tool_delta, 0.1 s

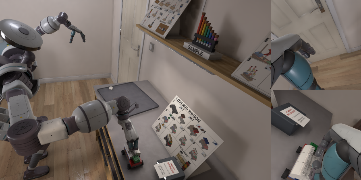R 59 759 606, 6 100 -1, 40 -4 -92, 3, tips 25 41 133, 26 75 135, 9 54 93. L -549 537 1705, 0 100 0, -78 0 -62, 119, tips 21 14 152, 30 -130 154, 6 -130 154. Camera 866, 6 53 84, 99 -11 0

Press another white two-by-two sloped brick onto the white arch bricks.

R498499501499495500497t500502500i501495500m500500500 L500500500
